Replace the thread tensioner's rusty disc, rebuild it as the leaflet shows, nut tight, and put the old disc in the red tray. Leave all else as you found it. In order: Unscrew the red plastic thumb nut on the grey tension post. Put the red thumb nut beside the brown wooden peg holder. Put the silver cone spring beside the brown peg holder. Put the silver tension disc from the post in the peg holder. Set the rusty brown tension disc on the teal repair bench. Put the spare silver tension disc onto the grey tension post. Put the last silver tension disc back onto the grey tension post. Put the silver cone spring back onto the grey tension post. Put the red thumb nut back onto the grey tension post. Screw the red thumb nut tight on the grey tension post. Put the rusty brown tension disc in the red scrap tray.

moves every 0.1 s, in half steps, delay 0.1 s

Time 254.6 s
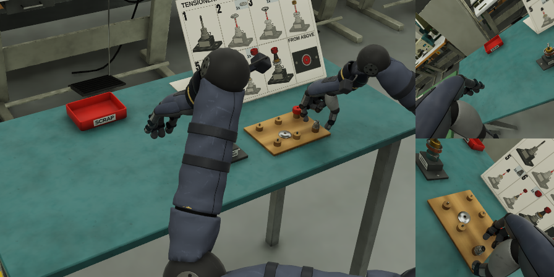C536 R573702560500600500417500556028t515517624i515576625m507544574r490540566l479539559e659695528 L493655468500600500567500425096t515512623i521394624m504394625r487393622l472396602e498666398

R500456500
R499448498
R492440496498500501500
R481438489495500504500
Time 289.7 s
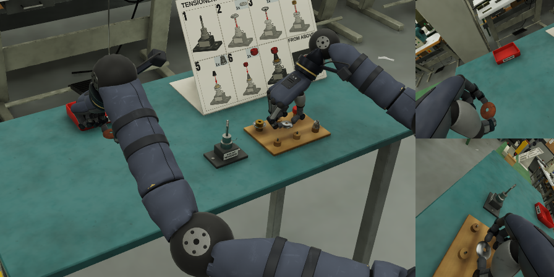C536 R552704555500600500413500450019t516520607i518564608m506544568r490542559l478540554e631682527 L455666492513598512567501426017t516475624i515432625m506455564r490458558l478458552e501657407

R499476498500502500500
R499472498500506500500
R496468498500512500500
R493466495500520500500
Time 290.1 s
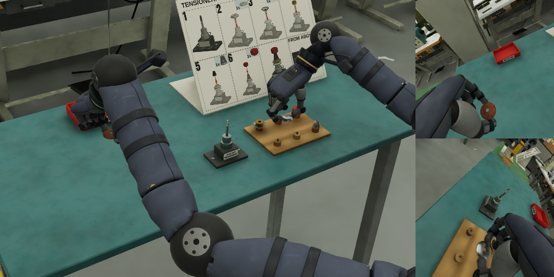C536 R552698555500600500412500453019t516520607i518564608m506544568r490542559l478540554e630679527 L455666492513598512567501426017t516475625i515432625m506455564r490458558l478458552e501657407

R489466493497526500500
R485466491497528500500 Lt500495499
R482464487498530501500 Lt500497499
R482472487498524501500 Lt499504501i499494502m500501503r500501502l501501502
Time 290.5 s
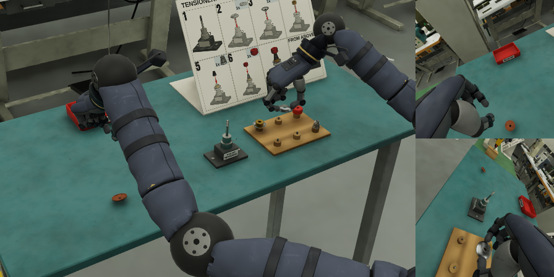C536 R549690553500600498404499471019t516520607i518564608m506544568r490542559l478540554e630678527 L455666492513598512567501426005t516467623i516439624m506455564r490458558l478458552e501657407

R489488493498512501500 Lt499500501i499498502m500501510r500502509l501503508
Lt499499501i499500501
Lt500496500i500505500
Lt500496500i501505500r500500501
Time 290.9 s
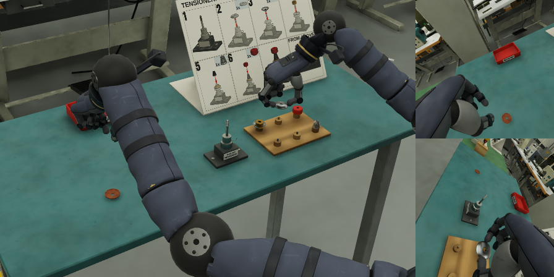C536 R547688552499600498402499480019t516520607i518564608m506544568r490542559l478540554e630678527 L455666492513598512567501426005t515467624i515437625m507457573r490460566l479461559e501657407

Lt500496500i501505500
Li501505500
Lt500497500i500505500
Lt500497500i500505500
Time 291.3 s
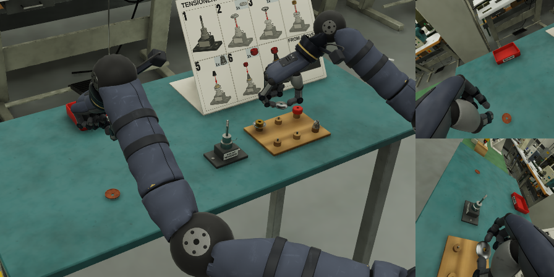C536 R547688552499600498402499479019t516520607i518564608m506544568r490542559l478540554e630678527 L455666492513598512567501426000t515462624i516443626m507456574r490460566l479461560e501657407

Lt500497500i501505500
R497498497500502500500 Lt500496500i501504499
R495496497500504500500 Lt500499500
R492492493500508500500 Lt500495498i500506498m500500499r500500499l500499499
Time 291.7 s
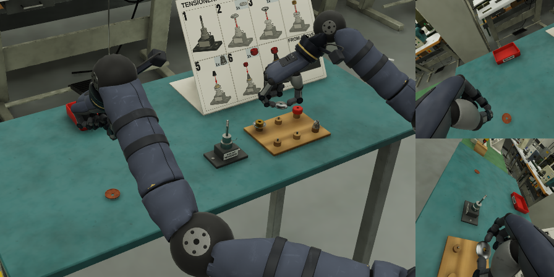C536 R547688552499600498402499480019t516520607i518564608m506544568r490542559l478540554e630678527 L455666492513598512567501426000t515460625i517447626m506456574r490460566l479461560e501657407

R487486490498512501500 Lt500496499m500500497r500500497l500500498
R482484487497518500500 Lt500496499i501505499l500500497
R476482486499522498500 Lm500500497r500500497l500500497
R471480483499524498500 Li501505498m500500497r500499498
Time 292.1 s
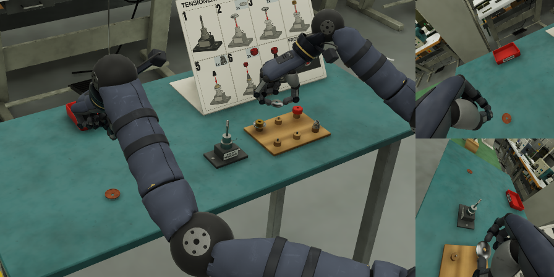C536 R543685550499600496400499492019t516520607i518564608m506544568r490542559l478540554e628678527 L455666492513598512567501426000t515460624i517448626m507456571r490460563l479461557e501657407

R468480479498526501500 Lr500499498l500499498
R464484478498530501500
R458486477497532500500
R456490477497532500500
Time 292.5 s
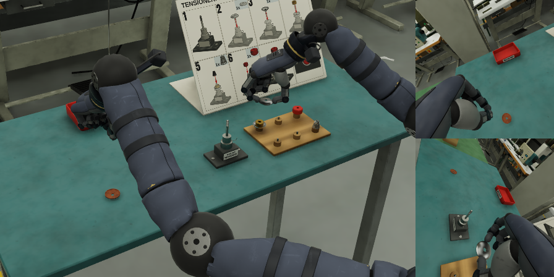C536 R536681545498600495401499513019t516520607i518564608m506544568r490542559l478540554e624676525 L455666492513598512567501426000t515460624i517448625m507456569r490459561l478460555e501657407

R454496475498532501500
R454500475498534501500
R456498477497534500500 Li501504499
R457498478497532500500
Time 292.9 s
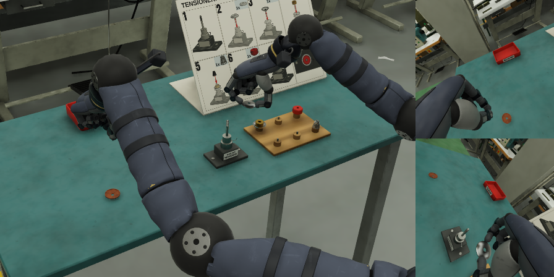C536 R525680540496600494407499537019t516520607i518564608m506544568r490542559l478540554e617675521 L455666492513598512567501426000t515460624i517448625m507456568r490459561l478460555e501657407

R458498477498528501500
R464504480500522500500
R471510483500514500500 Lt500497498
R480516488500508500500
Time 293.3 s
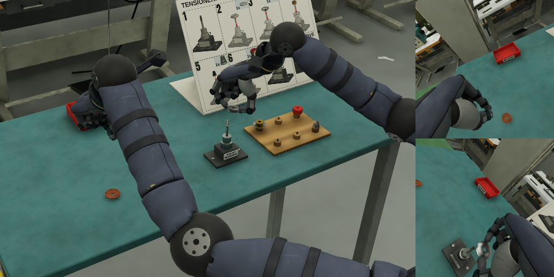C536 R517681535496600493416500555019t516520607i518564608m506544568r490542559l478540554e609672516 L455666492513598512567501426000t515460624i517448626m507456568r490459561l478460555e501657407

R491522495
R497520500
R500514500
R502508499
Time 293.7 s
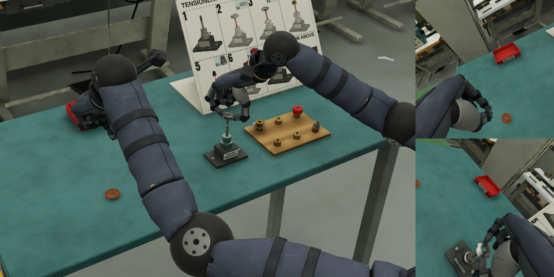C536 R514685534495600493417500556019t516520607i518564608m506544568r490542559l478540554e608673514 L455666492513598512567501426000t515460624i517449626m507456568r490459561l478460555e501657407

hold
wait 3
R500500500
R500504500
R500506500
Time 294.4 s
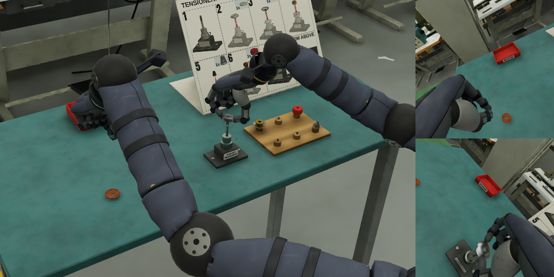C536 R515686534495600493417500556019t516520607i518564608m506544568r490542559l478540554e608674514 L455666492513598512567501426000t515460624i517449626m507456568r490459561l478460555e501657407

R500508500
R500508500
R502508499
R500508500
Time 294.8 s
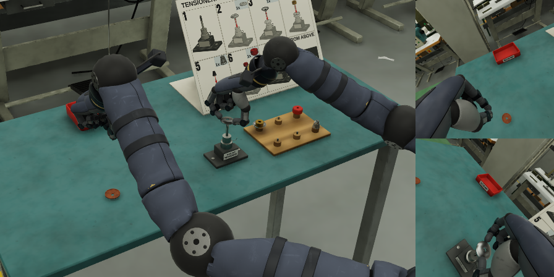C536 R514687534495600493417500556019t516520607i518564608m506544568r490542559l478540554e608675514 L455666492513598512567501426000t515460624i517449626m507456568r490459561l478460555e501657407

R500508500
R500508500
R501506502
R503504500
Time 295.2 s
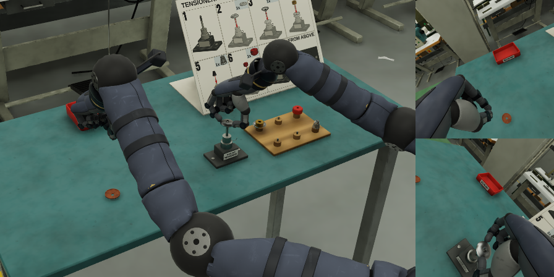C536 R514689534495600493417500556019t516520607i518564608m506544568r490542559l478540554e608676514 L455666492513598512567501426000t515460624i517449626m507456568r490459561l478460555e501657407

R502502499 Li500503499
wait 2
R500500500
R500504500 Li501503499
R500506500
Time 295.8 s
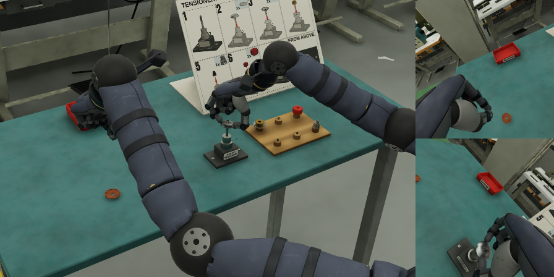C536 R515690534495600493417500556019t516520607i518564608m506544568r490542559l478540554e609677514 L455666492513598512567501426000t515460624i517449625m507456568r490459561l478460555e501657407

R500508500
R500508500 Lt500497499
R500510500
R500510500
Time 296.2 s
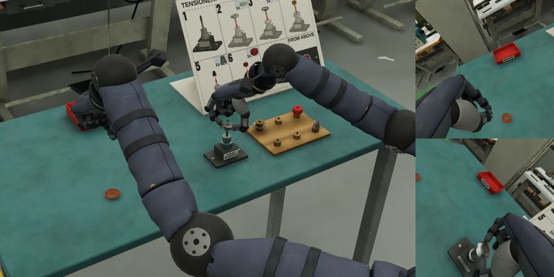C536 R514691534495600493417500556019t516520607i518564608m506544568r490542559l478540554e609678514 L455666492513598512567501426000t515460624i518449625m507456568r490459561l478460555e501657407

R500498500
hold
hold
hold
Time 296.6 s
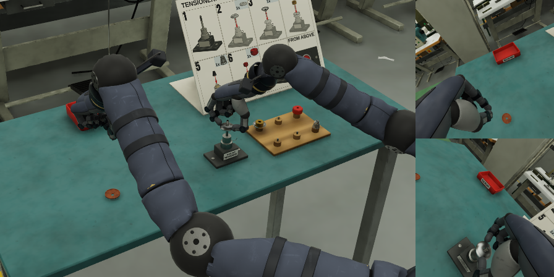C536 R514692534495600493417500556019t516520607i518564608m506544568r490542559l478540554e609678514 L455666492513598512567501426000t515460624i518449625m507456568r490459561l478460555e501657407

hold
hold
R500500500
R500504500
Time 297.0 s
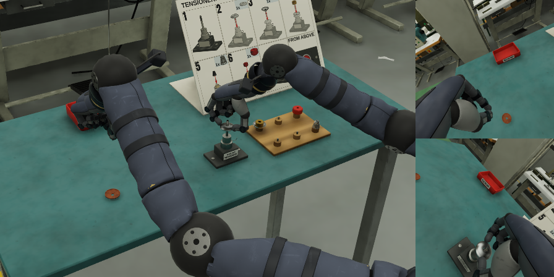C536 R514692534495600493417500556019t516520607i518564608m506544568r490542559l478540554e609678514 L455666492513598512567501426000t515460624i518449625m507456568r490459561l478460555e501657407

R503508500
R500510500
R500510500
R499510498
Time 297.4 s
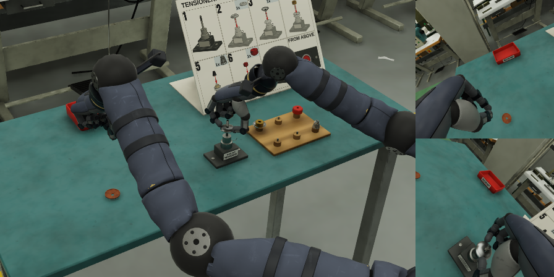C536 R515693534495600493417500556019t516520607i518564608m506544568r490542559l478540554e609679514 L455666492513598512567501426000t515460624i518449625m507456568r490459561l478460555e501657407

R502510499
R502510499
R502510499
R500510500
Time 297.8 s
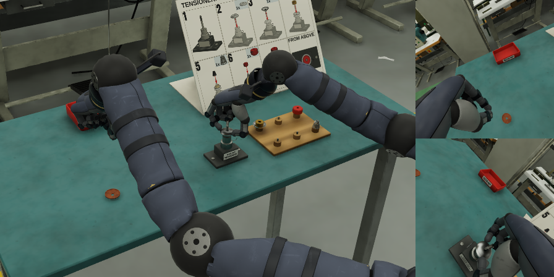C536 R515695534495600493417500556019t516520607i518564608m506544568r490542559l478540554e610681514 L455666492513598512567501426000t515460624i518449625m507456568r490459561l478460555e501657407

R500510500
R502510499
R500510500
hold
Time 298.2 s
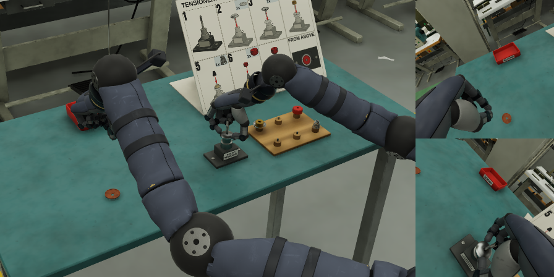C536 R515698534495600493417500556019t516520607i518564608m506544568r490542559l478540554e610682514 L455666492513598512567501426000t515460624i518449625m507456568r490459561l478460555e501657407

hold
hold
hold
Rr500500501l501500501
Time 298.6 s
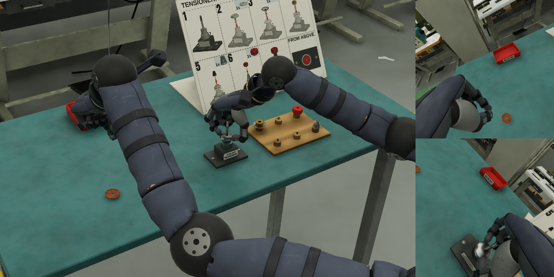C536 R515698534495600493417500556019t516520607i518564608m506544568r490542559l478540554e610682513 L455666492513598512567501426000t515460624i518449625m507456568r490459561l478460555e501657407

Rt500501500i500499500l500500501
Rt500499500i500501500r500500499l500500499
Rt499497500i500502500r500500499l500500499
Rt499496500i499504500
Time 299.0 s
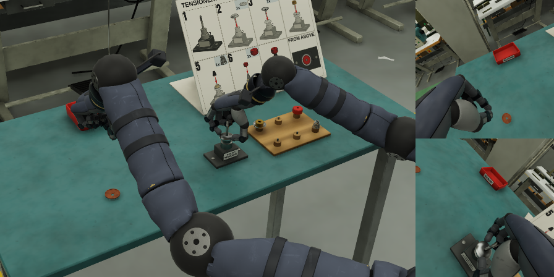C536 R514698534495600493417500556019t516520607i518564608m506544568r490542560l478540554e610682513 L455666492513598512567501426000t515460624i518449625m507456568r490459561l478460555e501657407

Rt499493504i498513500m500499503r500500502l500500502
Rt500497501m500499505
Rt501500499m500500505
Rt501502498m500500503r500500502l500500502
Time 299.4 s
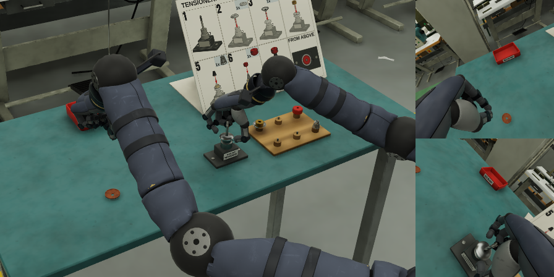C536 R514698534495600493417500556030t515514609i516575608m506543570r490542561l478540555e610682513 L455666492513598512567501426000t515460624i518449625m507456568r490459561l478460555e501657407

Rm500500502
Rr500500502
Rr500500502l500500502
hold
Rr500500502l501500501
Rr500499502l501499501
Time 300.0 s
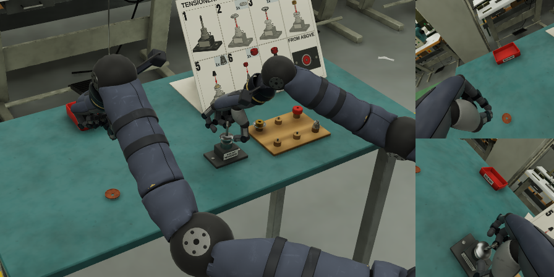C536 R514698534495600493417500556030t516516607i516578608m506543574r490541565l478540559e610682513 L455666492513598512567501426000t515460624i518449625m507456568r490459561l478460555e501657407

hold
R502494499
R502484499
R503470503
R505460506498500501500
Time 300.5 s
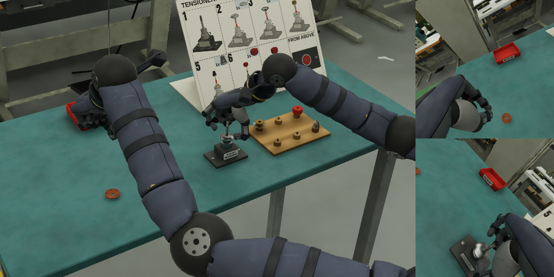C536 R515696534495600493417500556030t516516607i516578608m506543574r490541566l479539559e610681514 L455666492513598512567501426000t515460624i518449625m507456568r490459561l478460555e501657407

R514454517
R525456528497500503500
R538474541495500504500
R546492550497500505500
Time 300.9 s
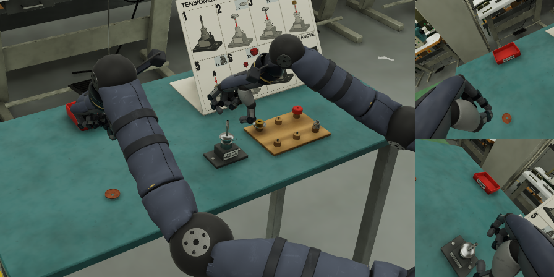C536 R519687539494599491417500556030t516516607i516578608m506543574r490541566l479539559e611677516 L455666492513598512567501426000t515460624i518449625m507456568r490459561l478460555e501657407

R550504555498500504500
R547508555495500504500
R543508553495500504500
R542508549497500503500
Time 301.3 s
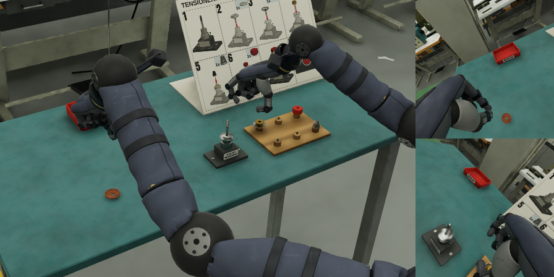C536 R529688551490599489418498557030t516516607i516578608m506543574r490541566l479539559e619680521 L455666492513598512567501426000t515460624i518449625m507456568r490459561l478460555e501657407

R538506541497500503500
R532504533
R522504524500500503500
R511504514
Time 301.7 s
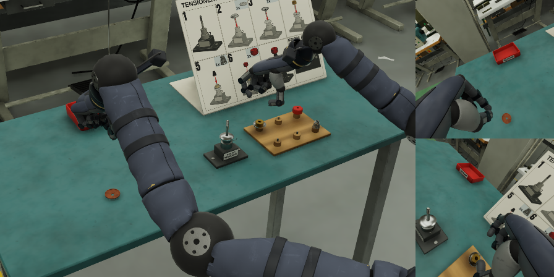C536 R537689559488598487418498557030t516516607i516578608m506543574r490541566l479539559e626681524 L455666492513598512567501426000t515460624i518449625m507456568r490459561l478460555e501657407

R505502506
hold
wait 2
Rt500500501i500501502
Rt501496508i499507510
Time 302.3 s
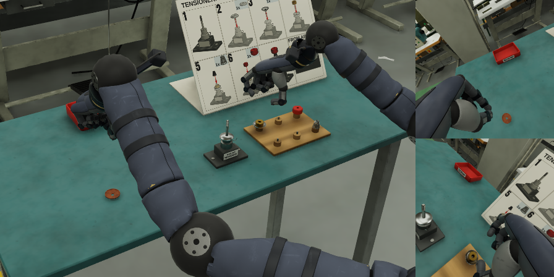C536 R538689560488598487418497557030t516516607i516578608m506543574r490541566l479539559e627682525 L455666492513598512567501426000t515460624i518449625m507456568r490459561l478460555e501657407

Rt502487515i499517516
Rt498478514i499521512
Rt499478507i501515505
hold
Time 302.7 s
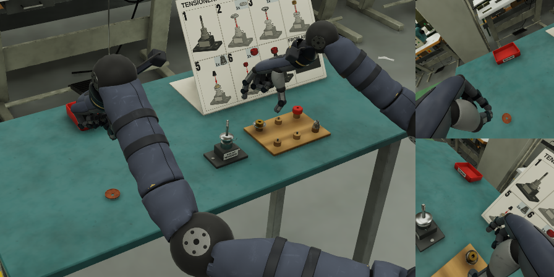C536 R537689560488598487418497557058t516498623i514599624m506543574r490541566l479539559e627682525 L455666492513598512567501426000t515460624i518449625m507456568r490459561l478460555e501657407

Rt500495500i501505500
Rt499497499
hold
hold
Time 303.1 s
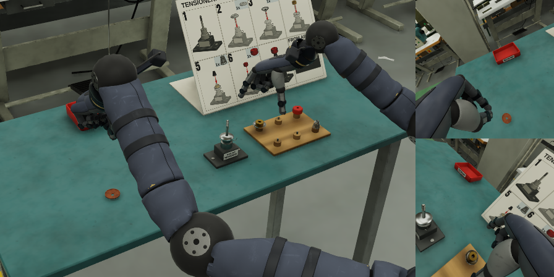C536 R537689560488598487418497557071t515489623i516605624m506543574r490541566l479539559e627682525 L455666492513598512567501426000t515460624i518449625m507456568r490459561l478460555e501657407

hold
R500500500t500511502i500489502
R500502500t500519502i500482502
R500506500
R500508500t500512500i500489500
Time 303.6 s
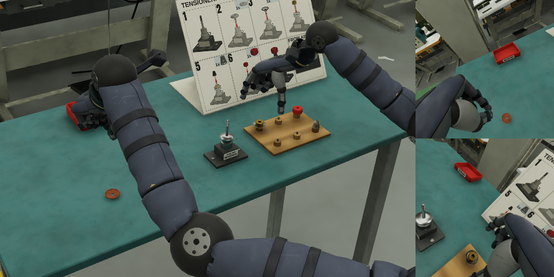C536 R537689560488598487418497557057t515498624i516595626m506543574r490541566l479539559e627682525 L455666492513598512567501426000t515460624i518449625m507456568r490459561l478460555e501657407

R501510502t500513500i500489500
R501512502t500512500i500489500
R500514500t500504500i500498500
R502514499t500507499i500495499m500500497r500500497l500500498
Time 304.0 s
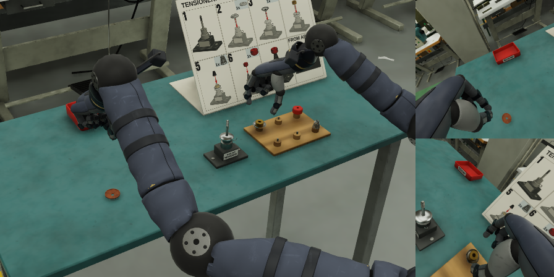C536 R537692561488598487418497557032t515515625i516579626m506543574r490541566l479539559e627683525 L455666492513598512567501426000t515460624i518449625m507456568r490459561l478460555e501657407

R502514499t500502500i500497500m500500501r500499500l500500501
R500516500t500499500i500498500m500500501r500500501l500500501
R500516500t500504499i500494499m500500499r499500500l500500499
R500516500t499500500i499500500m500501500r500500501l501500500
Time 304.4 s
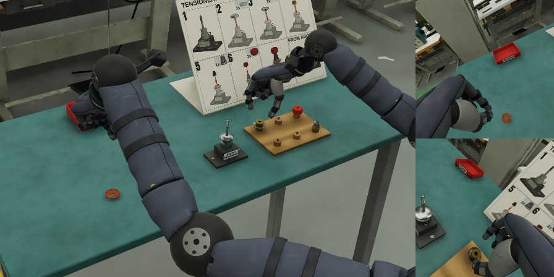C536 R538695560488598487418497557027t515518624i516576625m506543574r490540566l479539560e628685524 L455666492513598512567501426000t515460624i518449625m507456568r490459561l478460555e501657407

R500514500t500500501m500500501
R502514499t500498501r500500501l500500501
R502512499
R500510500
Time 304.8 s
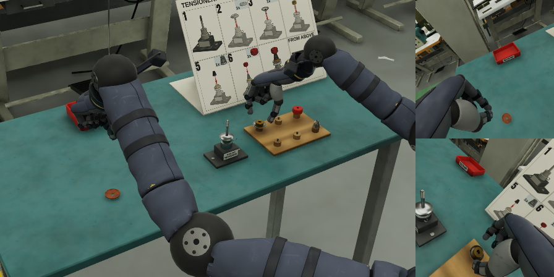C536 R538698560488598487418497557026t515518625i515576625m506543574r490540566l479539559e629687524 L455666492513598512567501426000t515460624i518449625m507456568r490459561l478460555e501657407

R500506500
R500504500
hold
Lt500496499
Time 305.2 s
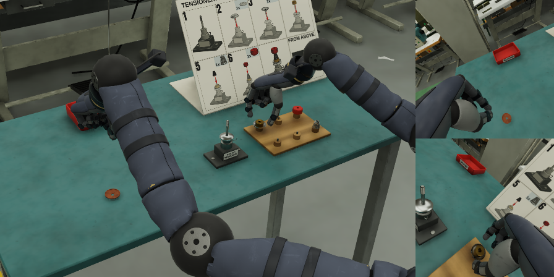C536 R538700560488598487418497557026t515518625i515576625m506543574r490540566l478539560e629688524 L455666492513598512567501426000t515460624i518449625m507456568r490459561l478460555e501657407

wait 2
R500504500
R500508500
R500512500
R500516500e507502502
